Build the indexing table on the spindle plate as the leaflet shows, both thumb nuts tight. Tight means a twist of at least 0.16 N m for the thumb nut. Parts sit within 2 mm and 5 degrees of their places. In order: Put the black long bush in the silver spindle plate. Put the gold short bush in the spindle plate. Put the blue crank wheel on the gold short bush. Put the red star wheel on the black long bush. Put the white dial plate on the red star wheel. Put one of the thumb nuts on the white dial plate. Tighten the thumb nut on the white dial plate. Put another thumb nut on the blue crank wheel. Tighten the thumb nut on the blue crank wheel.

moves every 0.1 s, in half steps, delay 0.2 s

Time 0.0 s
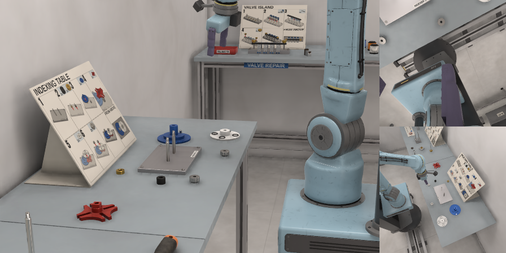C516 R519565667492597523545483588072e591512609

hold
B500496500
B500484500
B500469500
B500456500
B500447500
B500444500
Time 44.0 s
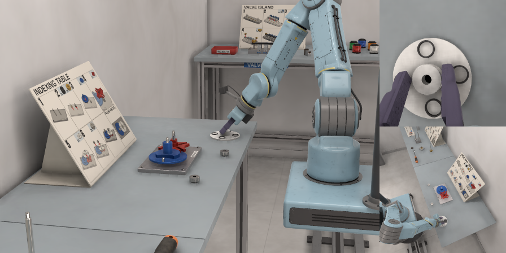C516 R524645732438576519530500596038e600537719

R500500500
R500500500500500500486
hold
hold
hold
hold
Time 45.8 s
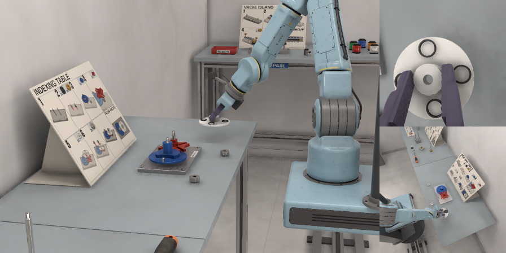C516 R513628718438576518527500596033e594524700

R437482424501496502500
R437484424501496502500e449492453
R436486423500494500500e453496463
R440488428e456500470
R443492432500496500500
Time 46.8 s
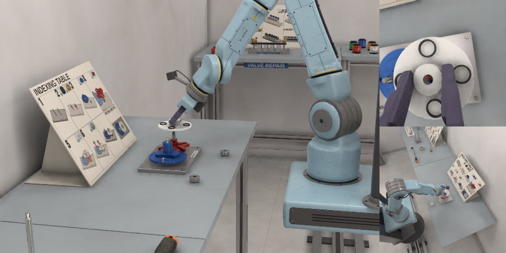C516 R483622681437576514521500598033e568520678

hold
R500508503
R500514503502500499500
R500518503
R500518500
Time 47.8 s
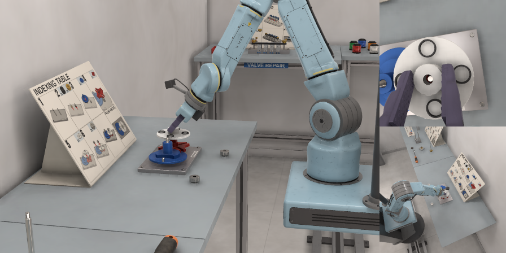C516 R482628681437576514520499598033e563523684

R500514500
R500512500
R500510500
R500506500
hold
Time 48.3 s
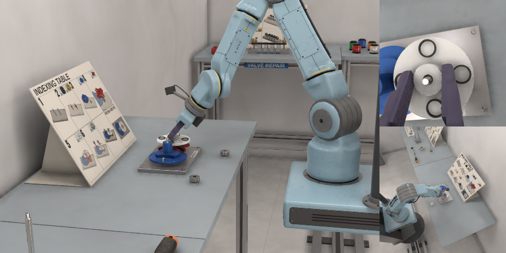C516 R482632681437576514520499598033e559527688

hold
R500502500500500500511
hold
hold
hold
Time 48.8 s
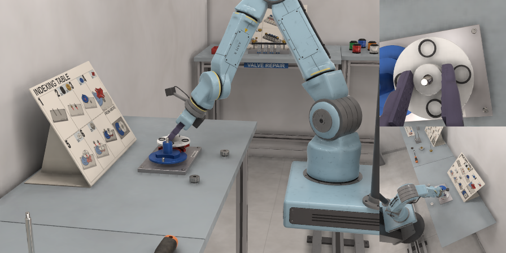C516 R482633681437576513520499598037e559527689

R500498503
R502494506
R503492508
hold
hold
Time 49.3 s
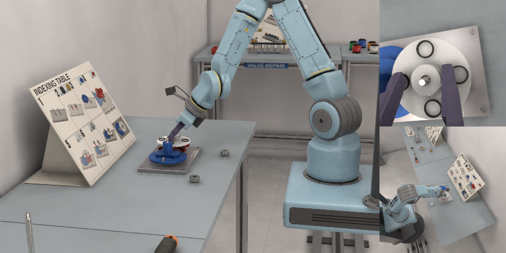C516 R482632681437576513520499598044e559527689

hold
R510494497511486492500
R522486494524468485500
R530484490529458482500
R532488494529454479500
R530490493529452479500
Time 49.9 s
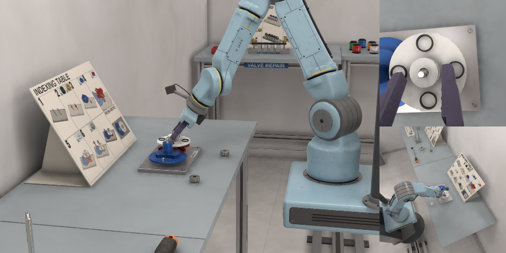C516 R485631681440579513509490599044e562524683

R529492492526454481500
R525496494521460485500
R522498496519462486500
R521500495519462486500
R524502492521454482500
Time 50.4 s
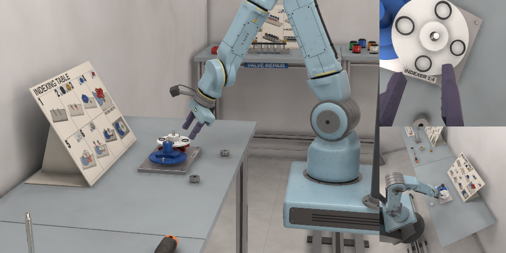C516 R493628679449586510465468588044e566518668

R536506491530436476500
R543510488533420471500
R545516490532410469500
R543518491528408470500
R543520491524406472500
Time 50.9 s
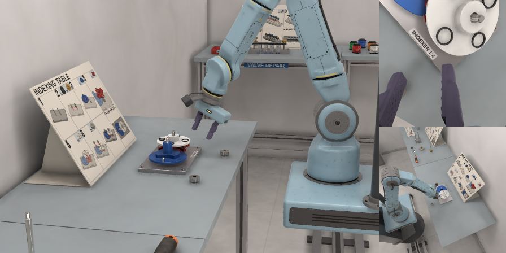C516 R501629677462592508420463546044e567516657

R542520489520406473500
R539522489516406474500
R536524488513404473497
R533526491508404474500
R527526493504410478500
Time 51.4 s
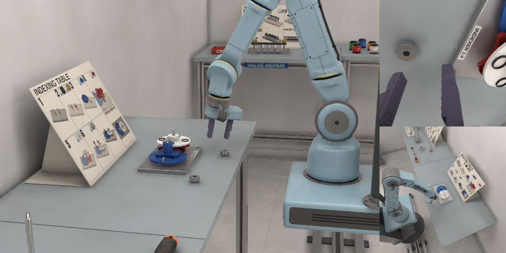C516 R512634674482598503410485459044e566517659

R519522496500430483500
R512516496499454488500
R504508499499478496500
hold
hold
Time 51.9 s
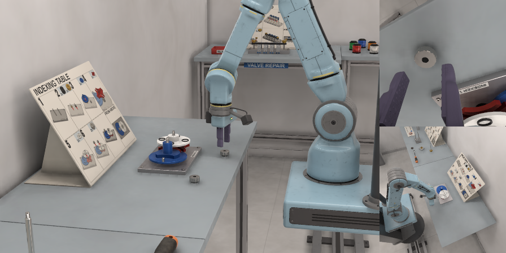C516 R518640672499600500458500409041e561519663

hold
R503512500
R506524501500500500496
R505530504
R504530505500500500492
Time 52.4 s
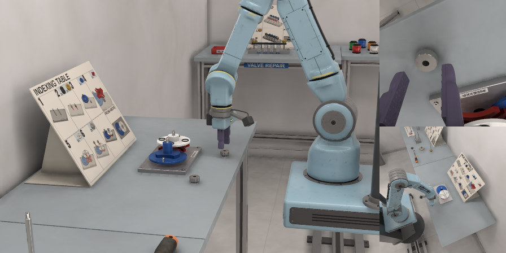C516 R519642672500600500460500408041e560520664

R502522506
R504512505
R502504503
hold
hold
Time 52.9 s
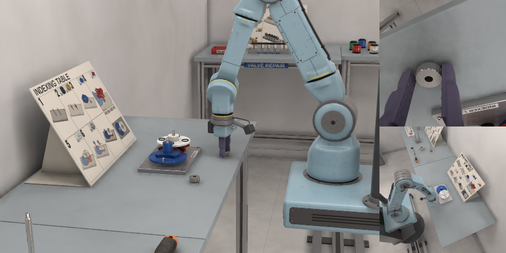C516 R520648673500600500460500408032e554523666

R500500500500500500486
hold
hold
hold
hold
hold
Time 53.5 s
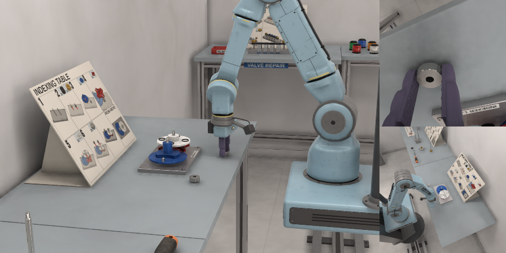C516 R520648673500600500460500408027e554523666

hold
hold
R491486501500480500500
R482472503500456500500
R472458506500432500500
R465454506500414500500
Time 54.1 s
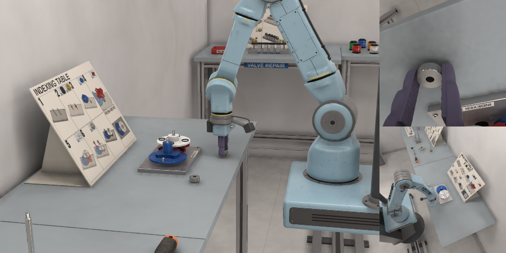C516 R519646674500600500471500404027e555522666

R460454507500404500500
R458458506500402500500
R456462507500398500500
R458466506500398500500
R458470506500400500500
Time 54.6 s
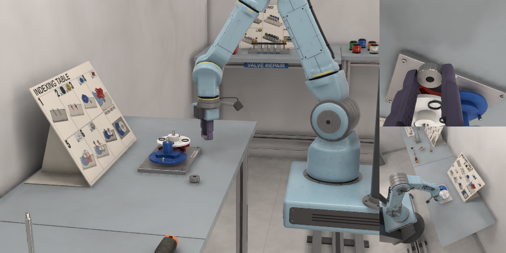C516 R508634675500600500551500414027e561520670

R458474506500402500500
R456476507500398500500
R458476506500400500500
R458478506500400500500
R460482507499400498500e486520542
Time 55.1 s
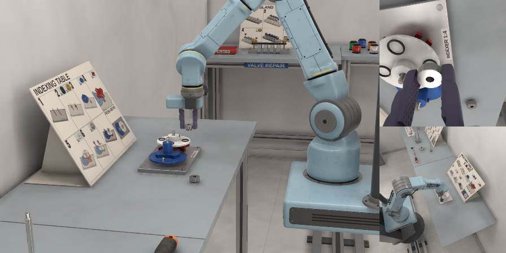C516 R497627677500600501600500493027e560522677

R460486507499402498500
R465490506500406500500
R474498504500422500500
R485504503500446500500
R491506501500472500500
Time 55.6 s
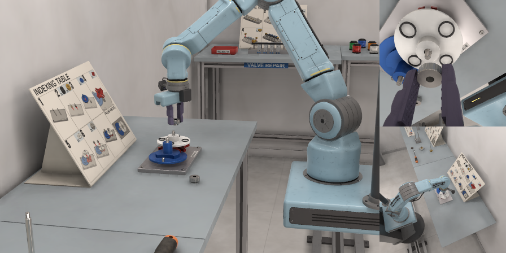C516 R486623679500600501567500574027e556528687

R497502500500490500500
hold
hold
hold
R499504498
R499508498
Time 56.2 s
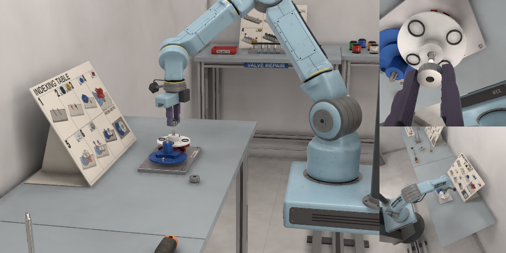C516 R485623679500600501552500585027e554530690

R499512498498500501500
R500510500
R500510500
R500510500
R500510500
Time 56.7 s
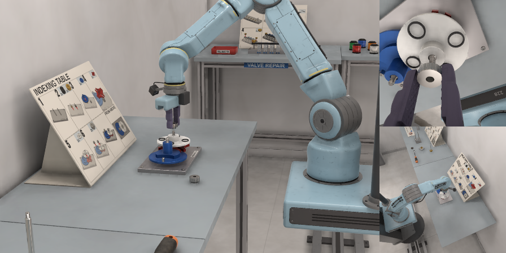C516 R485626679499600500552500585027e553531691

R500510500
R500510500
R500510500
hold
hold
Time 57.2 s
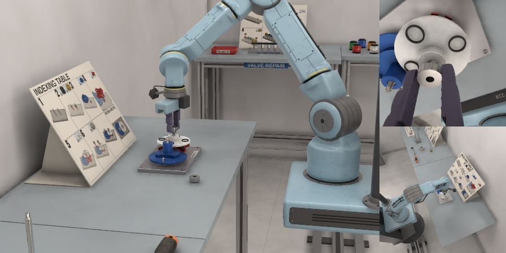C516 R485628679499600500552500585027e552532691

hold
R502500499500528500500
R502500496500560500500
R504500492500582500500
R503500490500598500500
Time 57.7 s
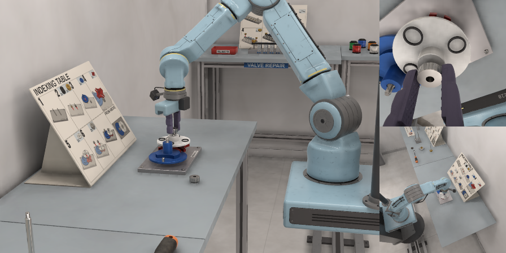C516 R485629679499600500559500580027e552532691

R502500489500606500500
R499500488500608500500
R496500488500608500500
R495500486501612502500
R492500489501612502500
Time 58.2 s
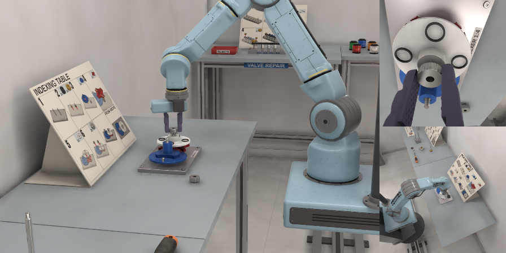C516 R486629676500600500600500504027e551528682

R490500490500612500500
R487500492500612500500
R485500493500614500500
R485500496500612500500
R484500499500612500500
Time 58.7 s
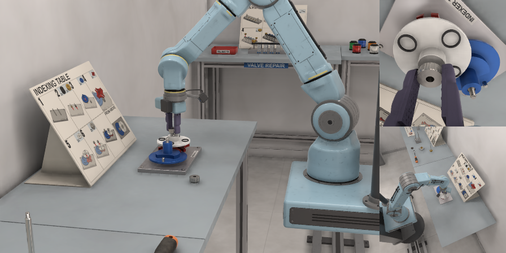C516 R485629673500600500553500415027e549527672

R484500502500614500500
R485500503500614500500
R485500506500612500500
R489500508500612500500
R490500510500614500500
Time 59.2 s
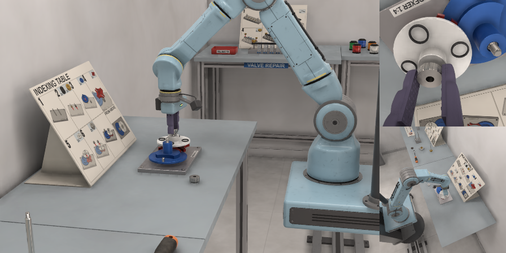C516 R481630673500600500452500412027e545527664

R491500511500612500500
R494500512500614500500
R497500512498614501500
R501500512498612501500
R503500510500612500500e494504478
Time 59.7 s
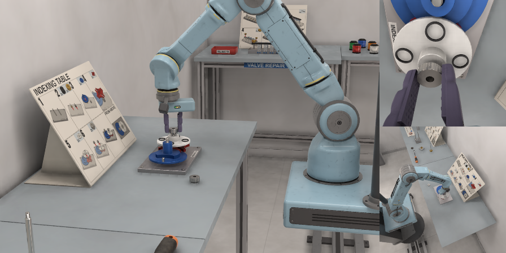C516 R480630676500600500400500499027e542529656

R504500509500612500500
R506500508498612501500
R508500504497612500500
R508500501499610498500
R506500501500588500500
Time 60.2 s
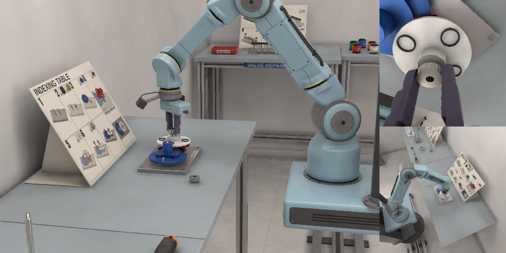C516 R481630679499600500450499587027e541529649

R503500498498558501500
R500500497498542501500
R500500497500538500500
R500500497500538500500
R500500497498538501500
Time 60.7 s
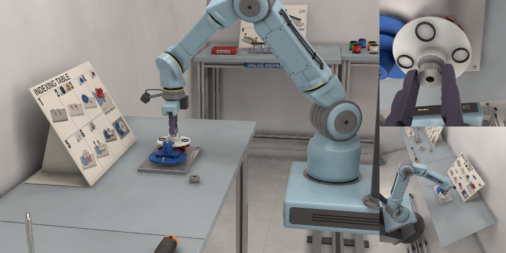C516 R484630679500600500519500598027e539531642

R500500497498544501500
R502500496500550500511
R500500497498536501500
R499500498498516501500
hold
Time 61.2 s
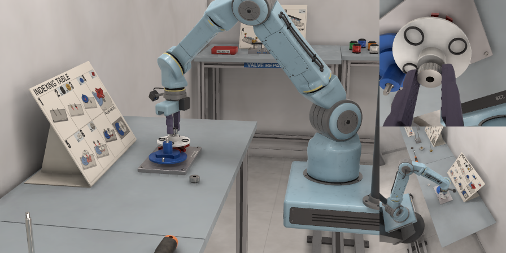C516 R485630679500600501555500583029e539532637

hold
R498502504500470500500
R497502510500438500500
R493502510500414500500
R486500505500396500500
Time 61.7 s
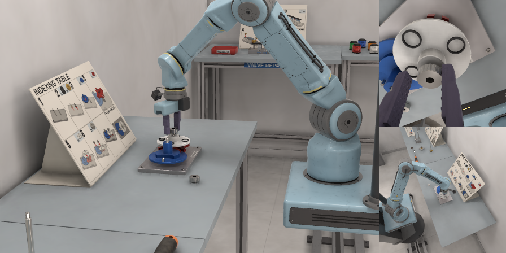C516 R485630679499600500555500584038e538532638

R483498500501388502500
R483498497501388502500
R482500493500390500500
R483500490500390500500
R488500487500388500500
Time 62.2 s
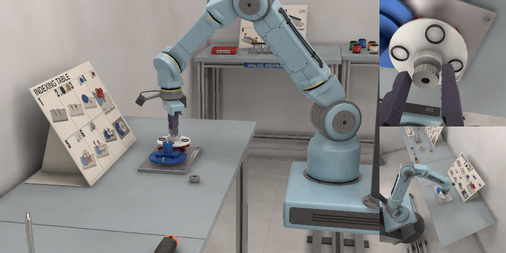C516 R481630680499600501464499593038e540530648

R492498486500390500500
R493500483500386500500
R497500482500388500500
R503500480501388502500
R507500482501388502500
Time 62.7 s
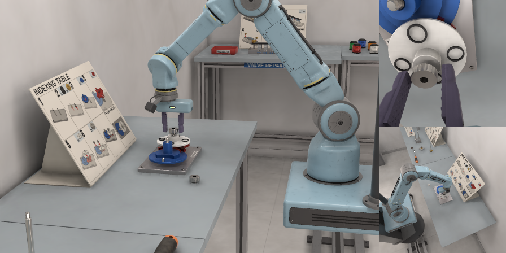C516 R478630677500600500401500515038e541529656

R509500486500388500500
R511500487500388500500
R515500489500386500500
R517500493502388499500
R519500496502388499500
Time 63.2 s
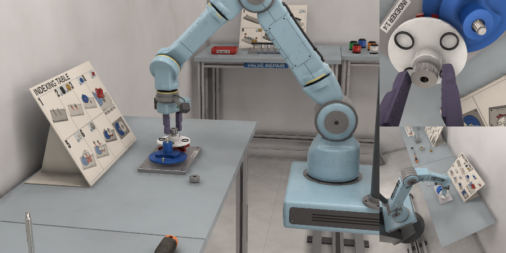C516 R480630672499600500439499421038e544528662

R519500499500390500500
R518500504500390500500
R516500508500390500500
R514500512500388500500
R512500513500390500500
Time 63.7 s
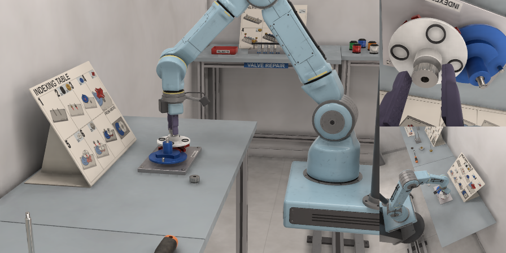C516 R485630672500600500538500408038e548526669

R509502516500390500500
R505500516500392500500
R500500517500392500500e509510546
R497500517500392500500
R496500518499394498500
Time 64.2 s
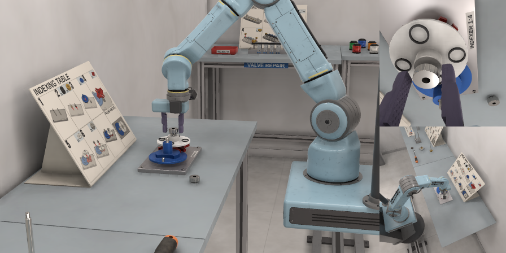C516 R487630675500600500599501486038e551527679

R492500516499396498497
R490500510500410500500
R488500504500430500487
R492500499500456500500
R496502498
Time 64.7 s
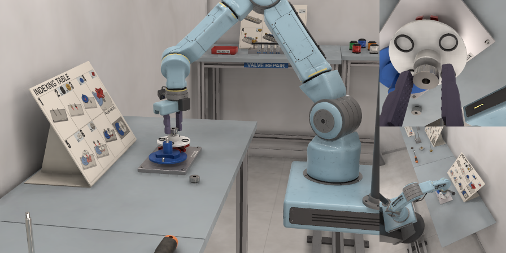C516 R486630679499600500568500573035e552531690

R499502498500498500494
hold
hold
R503502498500530500500
R505502494500560500500
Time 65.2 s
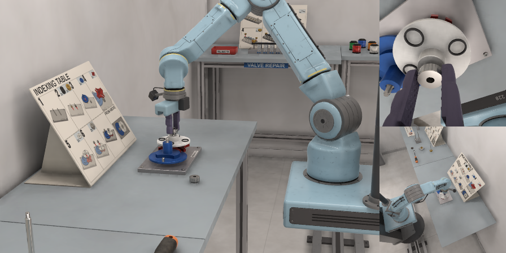C516 R484630679499600500552500585027e551532691

R506502491500584500500
R506502488500598500500
R505502486500606500500
R501502484498610501500
R498502484498610501500
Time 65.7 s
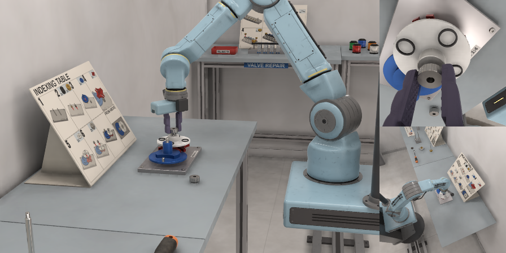C516 R486630678499600500590500543027e551529685

R495502484500612500500
R492502486500612500500
R489502485498612501500
R486502488500614500500
R484502492500614500500
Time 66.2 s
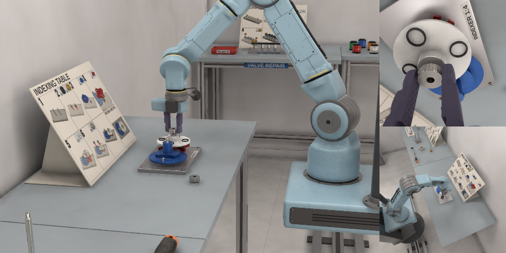C516 R486630674500600500583500445027e550527675

R484502495498612501500
R483502497500612503500
R481502501500612500500
R484502505500612500500
R483502507500612500500
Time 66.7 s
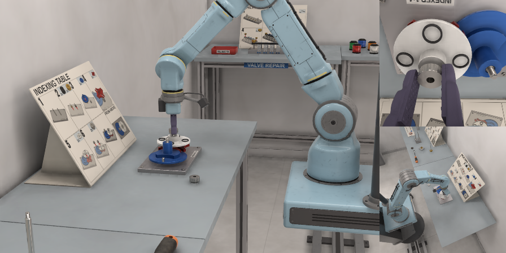C516 R483630673500600500492500400027e547527666

R485502511501614502500
R489502513501616502500
R491502514500614500500
R495502514500612500500
R499502516500614500500
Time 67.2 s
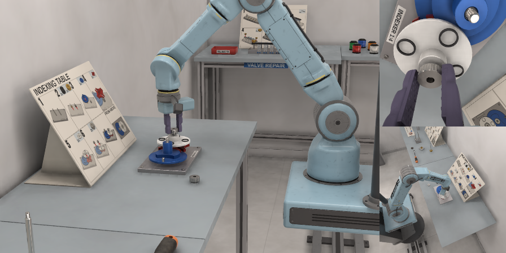C516 R480630674500600500409500458027e543528659

R501502514500614500500
R505502514500612500500
R507502512500614500500
R510502510500614500500
R512502506500614500500
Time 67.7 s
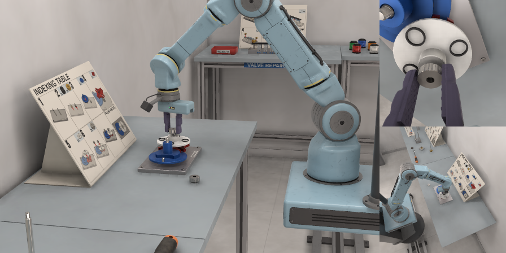C516 R480630678499600500419500558027e541529651

R512502503499610498500e496506471
R513502501499612498500
R513502498499612498500
R512502496498594501500
R508502494498570501511
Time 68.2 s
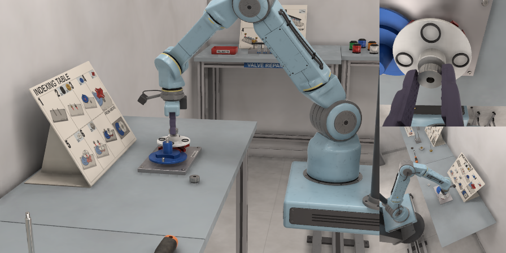C516 R483630680500600500511500599027e539531642

R505502496499540498500
hold
R500502500
hold
R500500500
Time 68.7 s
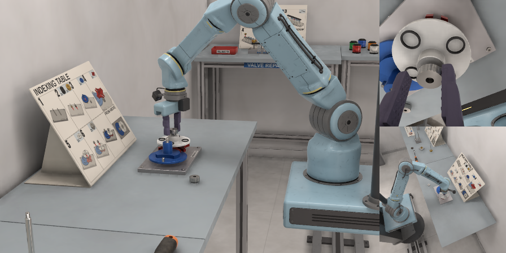C516 R485630679500600500561500579038e538533636

hold
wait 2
R499500506500472500500
R497500510501440502500
R490500510501414502500
R484500505500398500500
